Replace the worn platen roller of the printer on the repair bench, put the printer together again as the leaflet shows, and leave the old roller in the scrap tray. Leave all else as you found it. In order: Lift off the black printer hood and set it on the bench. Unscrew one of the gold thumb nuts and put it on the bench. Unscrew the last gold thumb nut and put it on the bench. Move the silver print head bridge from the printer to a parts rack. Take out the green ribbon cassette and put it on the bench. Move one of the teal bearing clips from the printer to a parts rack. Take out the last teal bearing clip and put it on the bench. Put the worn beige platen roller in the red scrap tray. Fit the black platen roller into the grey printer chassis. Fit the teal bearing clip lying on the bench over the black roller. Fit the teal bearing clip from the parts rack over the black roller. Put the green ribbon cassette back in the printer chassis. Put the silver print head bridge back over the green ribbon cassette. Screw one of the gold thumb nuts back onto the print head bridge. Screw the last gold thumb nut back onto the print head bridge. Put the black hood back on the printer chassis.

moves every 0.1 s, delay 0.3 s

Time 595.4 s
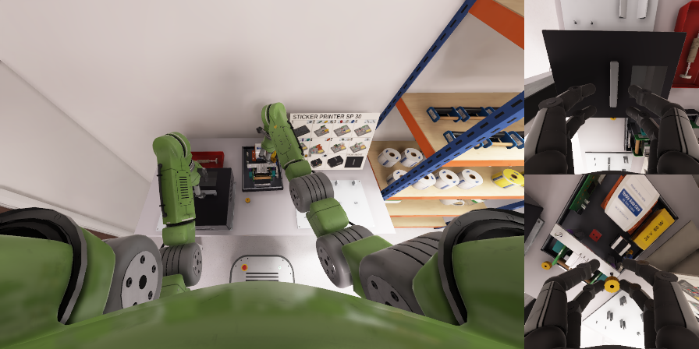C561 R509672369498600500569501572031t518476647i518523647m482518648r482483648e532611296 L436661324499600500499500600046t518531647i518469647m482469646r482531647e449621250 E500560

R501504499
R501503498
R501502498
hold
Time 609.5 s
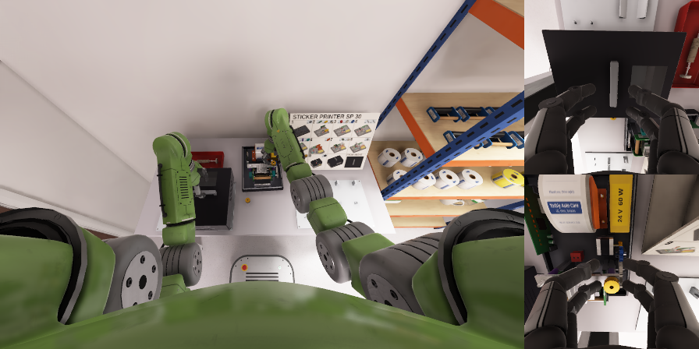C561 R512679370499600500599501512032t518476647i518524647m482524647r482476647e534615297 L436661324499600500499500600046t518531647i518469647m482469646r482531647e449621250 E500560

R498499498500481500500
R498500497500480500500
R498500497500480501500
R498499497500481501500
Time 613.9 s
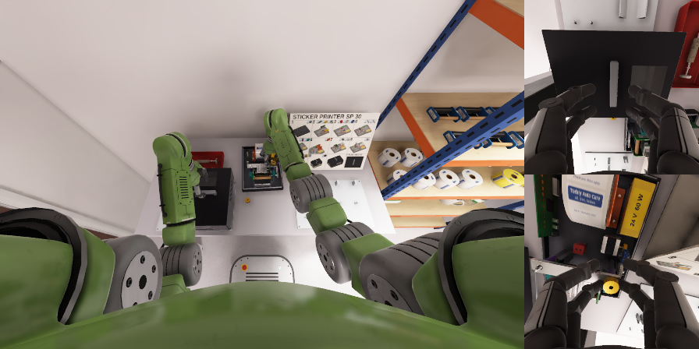C561 R512679370499600500596501529032t518476647i518524647m482516647r482481649e533615297 L436661324499600500499500600046t518531647i518469647m482469646r482531647e449621250 E500560

R502499499500520500500
R502499499501520500500
R503499499501520500500
R503499498500520500500
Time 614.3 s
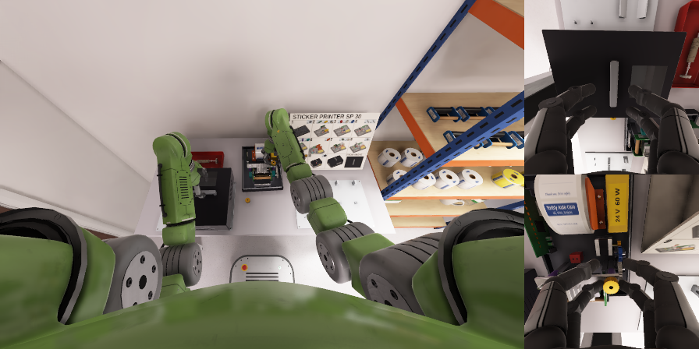C561 R513679370499600501600501502032t518476647i518524647m482516647r482481649e534616296 L436661324499600500499500600046t518531647i518469647m482469646r482531647e449621250 E500560

R503499498500520500500
R503499498500520500500
R503499498500520500500
R503499498500519500500
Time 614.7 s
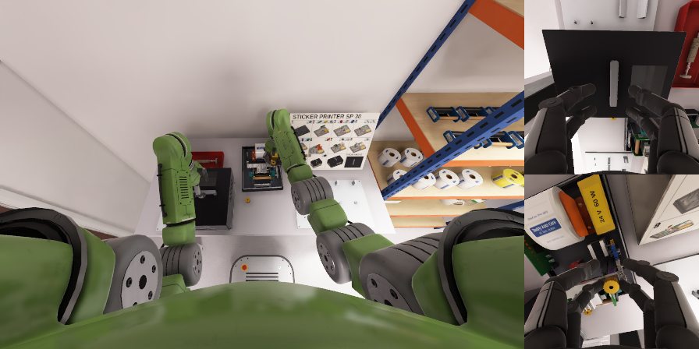C561 R514679370500600501596501473032t518476647i518524647m482517648r482481649e534617296 L436661324499600500499500600046t518531647i518469647m482469646r482531647e449621250 E500560

R502499498500519500500
R502499498500520500500
R502499498501520500500
R502499498501520500500
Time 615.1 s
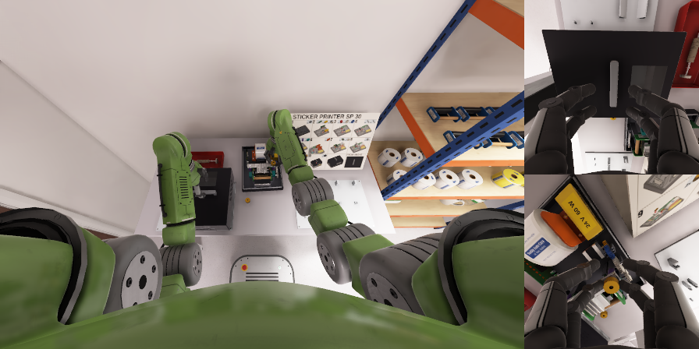C561 R515679370500600501585501448032t518476647i518524647m482517648r482481649e535618295 L436661324499600500499500600046t518531647i518469647m482469646r482531647e449621250 E500560

R502499497500520500500
R502500497500520500500
R502500497500520500500
R502499497500520500500
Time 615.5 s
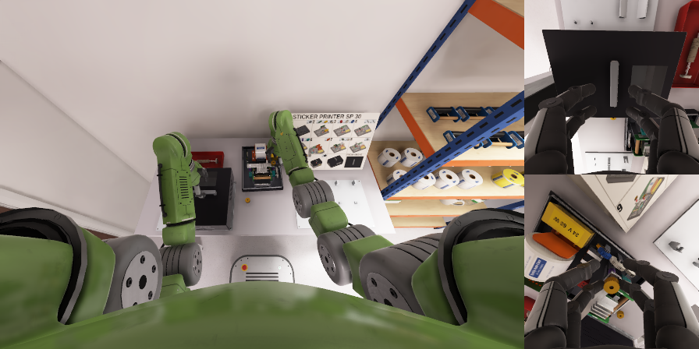C561 R516679369500600502567501426032t518476647i518524647m482517648r482481649e536620295 L436661324499600500499500600046t518531647i518469647m482469646r482531647e449621251 E500560

R502499497500520500500
R501499497500520500500
R501499497500520500500
R501499497500519500500
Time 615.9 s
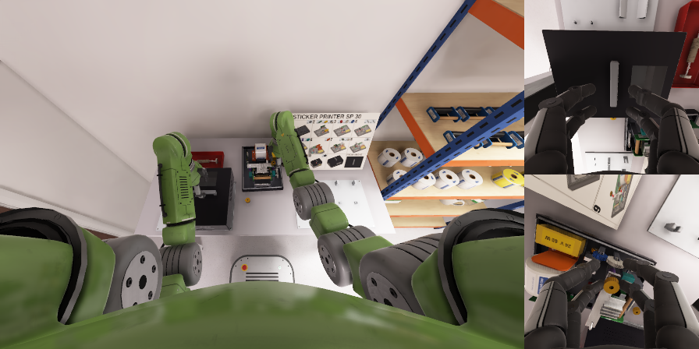C561 R517679368500600501543501410032t518476647i518524647m482517648r482481649e536621294 L436661324499600500499500600046t518531647i518469647m482469646r482531647e449621251 E500560

R501499497500519500500
R501499497500520500500
R500499497500520500500
R500499497501520500500
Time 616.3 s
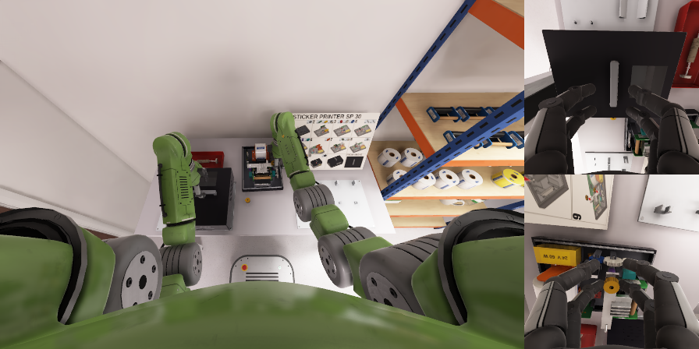C561 R517679367501600501517501401032t518476647i518524647m482517648r482481649e536622293 L436661324499600500499500600046t518531647i518469647m482469646r482531647e449621251 E500560

R500499497501520500500
R500499497500520500500
R499499497500520500500
R499499497500520500500
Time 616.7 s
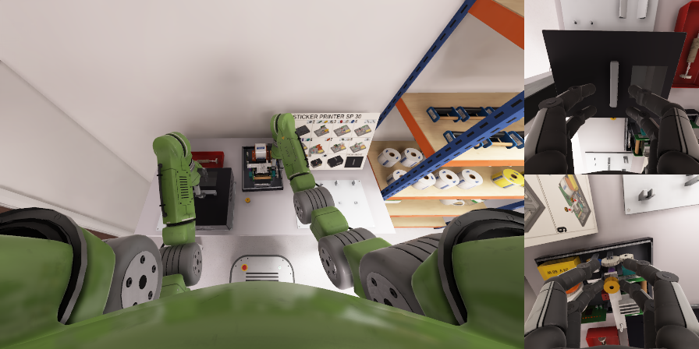C561 R517679366501600501488501401032t518476647i518524647m482517648r482482649e537624291 L436661324499600500499500600046t518531647i518469647m482469646r482531647e449621251 E500560

R499499498500520500500
R499499498500520500500
R499499498500520500500
R499499498500519500500
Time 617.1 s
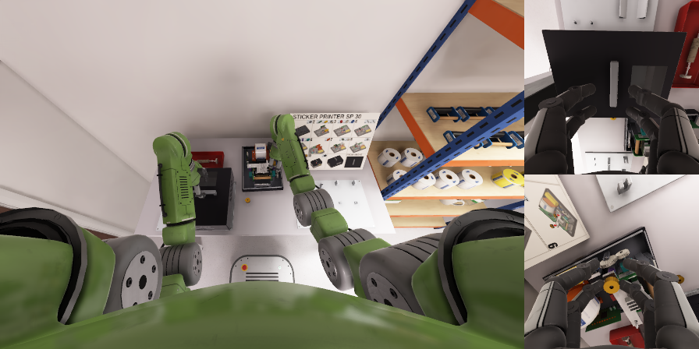C561 R516679364501600500461501408032t518476647i518524647m482517648r482482649e537625290 L436661324499600500499500600046t518531647i518469647m482469646r482531647e449621251 E500560

R499499498500520500500
R499499498500520500500
R499499498500520500500
R499499498501520500500
